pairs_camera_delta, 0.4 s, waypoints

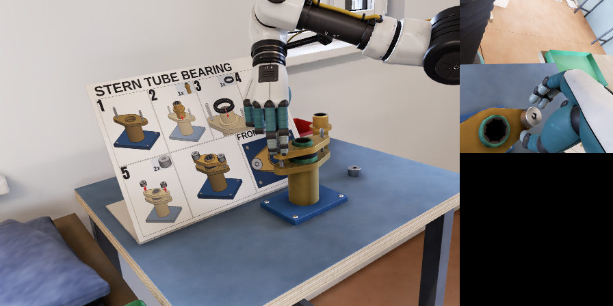R 88 -19 726, 10 93 35, -17 36 -92, 41, tips 15 19 124, 24 75 125, 6 75 125, -10 40 66, -21 39 60. Base. Camera 383, -9 -93 -34

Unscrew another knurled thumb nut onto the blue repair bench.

position x=+1 y=-1 z=+0 rotation rx=+2.4 ry=+24.8 rz=+9.3 grip=-1 thumb thumb_x=+0 thumb_y=+0 thumb_z=+1 index index_x=+0 index_y=+0 index_z=+0 middle middle_x=+0 middle_y=+0 middle_z=+0 ring ring_x=+0 ring_y=+0 ring_z=+0 little little_x=+0 little_y=+0 little_z=-1
